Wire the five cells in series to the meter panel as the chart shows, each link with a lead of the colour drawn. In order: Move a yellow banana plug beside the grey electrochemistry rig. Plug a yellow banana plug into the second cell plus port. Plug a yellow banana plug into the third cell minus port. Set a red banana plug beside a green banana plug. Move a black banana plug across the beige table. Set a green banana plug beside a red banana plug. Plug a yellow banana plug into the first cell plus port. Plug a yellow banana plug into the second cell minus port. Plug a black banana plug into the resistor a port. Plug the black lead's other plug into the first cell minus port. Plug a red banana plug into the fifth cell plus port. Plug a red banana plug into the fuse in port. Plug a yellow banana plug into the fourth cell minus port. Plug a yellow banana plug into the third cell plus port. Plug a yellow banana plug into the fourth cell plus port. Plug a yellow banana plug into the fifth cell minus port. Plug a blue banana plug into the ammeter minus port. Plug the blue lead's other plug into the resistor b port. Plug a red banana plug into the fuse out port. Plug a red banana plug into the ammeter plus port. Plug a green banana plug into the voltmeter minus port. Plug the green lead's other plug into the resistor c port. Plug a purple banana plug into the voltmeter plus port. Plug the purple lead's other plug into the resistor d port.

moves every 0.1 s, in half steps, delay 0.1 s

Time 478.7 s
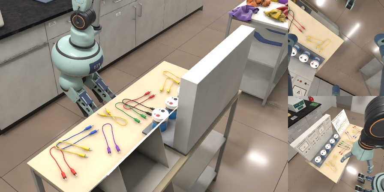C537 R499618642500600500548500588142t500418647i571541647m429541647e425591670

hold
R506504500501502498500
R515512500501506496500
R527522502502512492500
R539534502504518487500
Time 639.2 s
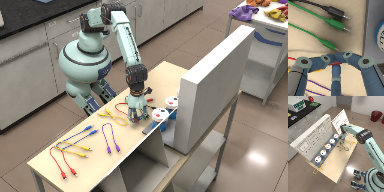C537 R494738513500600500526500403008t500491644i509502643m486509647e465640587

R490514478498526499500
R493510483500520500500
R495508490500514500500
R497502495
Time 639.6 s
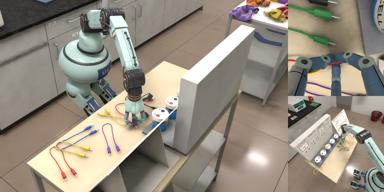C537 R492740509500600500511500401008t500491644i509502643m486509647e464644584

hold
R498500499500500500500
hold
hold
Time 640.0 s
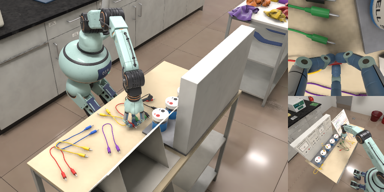C537 R492740509500600500510500400008t500491644i509502643m486509647e464644584

R500504500
R502508501
R500508500
R500506500
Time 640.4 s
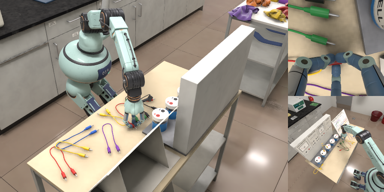C537 R492741509500600500510500400008t500491644i509502643m486509647e464645584

R501504498
R502504499
hold
hold
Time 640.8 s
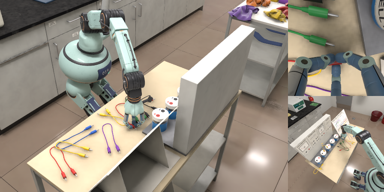C537 R492742509500600500510500400007t500491644i509502643m485509647e464645584

hold
Rt500502499i497500499m506496497
Rt500501500i500500501m501500500
Rt500498500i502501500m498501500
Rt500496500i504502500m497502500
Rt500490500i508506501m494503499
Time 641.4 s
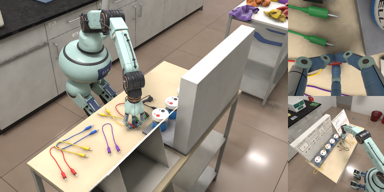C537 R492742509500600499510500400011t500489644i510502643m483510647e464645584

Rt500488501i509508502m494503499
Rt500491502i507507503
Rm499500500
Ri502502501m501499500
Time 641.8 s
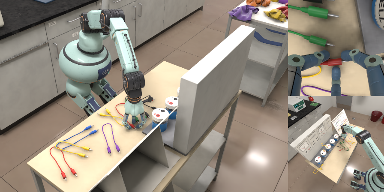C537 R492742509500600500510500400030t500477646i519510646m479512646e464645584

hold
Ri501501500
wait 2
R500486500
R499470502
R501464504500492500500
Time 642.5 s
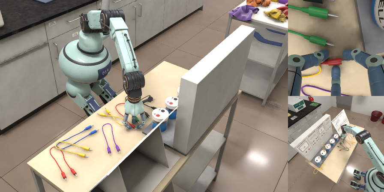C537 R492740508500600499510499400030t500477647i520511646m480512646e464643584

R506470508500482500500
R513472519500474500500
R518478531502470501500t500499500i501501500
R523480541502468501500
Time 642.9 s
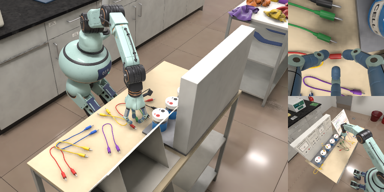C537 R494733512500600499524499403030t500477647i520511646m480512646e465638588

R525488543500466500500
R525492541500466500500
R524494537500468500500
R522498530500468500500
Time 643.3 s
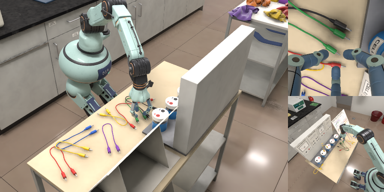C537 R500731521500600499548500412031t500476647i521512646m480512646e467632594

R521500527502468501500
R519500527502468501500
R519500527500466500500
R519502527500466500500
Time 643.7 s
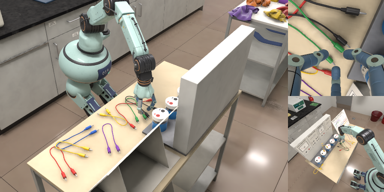C537 R504731526500600500567500426031t500476647i521512646m480512646e469629597

R518502524500466500500
R516502522500468500500
R517500520500468500500m499501500
R519502520502468501500
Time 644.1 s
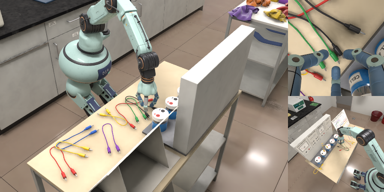C537 R508731532500600499584500445031t500476647i521512646m480512646e471628599

R521502521502468501500
R521502521500468500500
R521502519500466500500
R520504517500466500500
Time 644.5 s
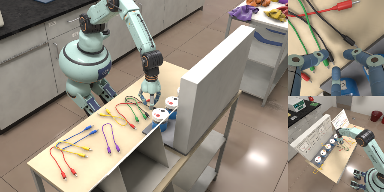C537 R512732536500600500595500467032t500476647i521512646m479513646e473627601

R518506516500468500500t500499500i501501500
R517506513500470500500
R515506511500472500500
R512506508500478500500
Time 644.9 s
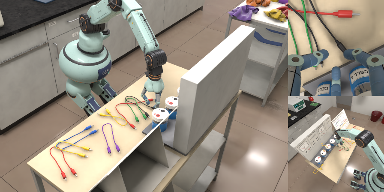C537 R516733539500600500600500491033t500475647i521513646m479513646e475627603

R506504506500486500500
hold
hold
hold
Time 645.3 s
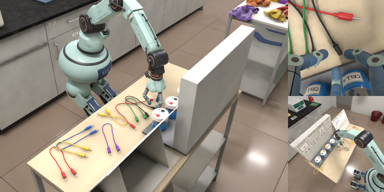C537 R517733540500600500600500500034t500475647i522513646m479513646e475628603

R500512500502500499500
R498524499
R498528499
R500524500
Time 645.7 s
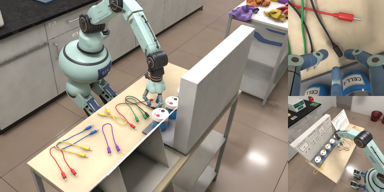C537 R517737540500600501600500500034t500475647i522513646m479513646e476630601

R502520501
R501516498
R501514498
R501510498
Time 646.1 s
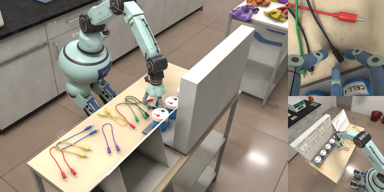C537 R517741540500600501600500500034t500475647i522513646m479513646e476632600

R500508500
R500506500
R500504500
R500506500
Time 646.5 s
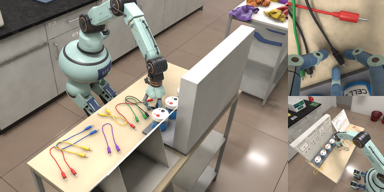C537 R517742540500600500600500500034t500475646i522513646m479513646e477632600

hold
Rm500500501
hold
Ri500499501
hold
Rm499500501
Rt500504500i496497500m504498500
R498508499i496498500
Rt500505500i495497500
Rt500504500i496498500m504498500
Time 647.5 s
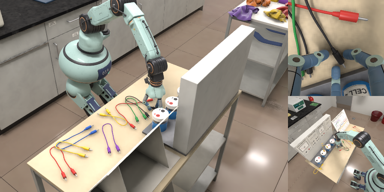C537 R517742540501600500600499500027t500478646i519511646m482511646e477632600

R500510500t500504500i496498500m504498500
Rt500504500i496498500m504498500
Rt500504500i496498500m504498500
Rt500504500i501500500m504498500
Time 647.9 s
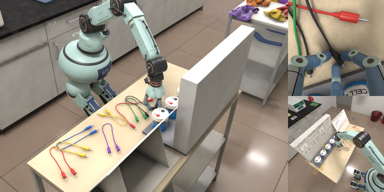C537 R517742540500600500600500500019t500482646i515509646m485509646e477632600

Rt500501499i497498499m502498499
Rt500504498i493496497m506496497
Rt500506497i488494494m509494495
Rt500507497m510496495
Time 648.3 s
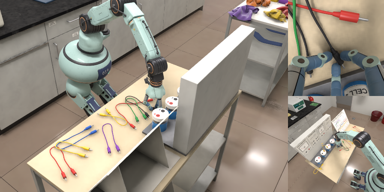C537 R517742540500600500600500500016t500484646i515508646m486507646e477632600

hold
Rm508500497
Rt500504498
Rm507501497
hold
R500506500
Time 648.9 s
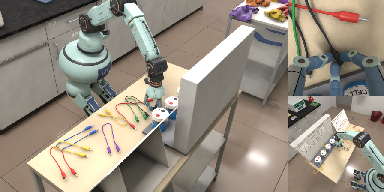C537 R517742540501600501600499500012t500486645i514508645m488505644e477632600

R500496500i490494495m508502497
R499486502500498500500
R500472506500492500500i489493494
R504464516500484500500t500504498i489494495m507497497
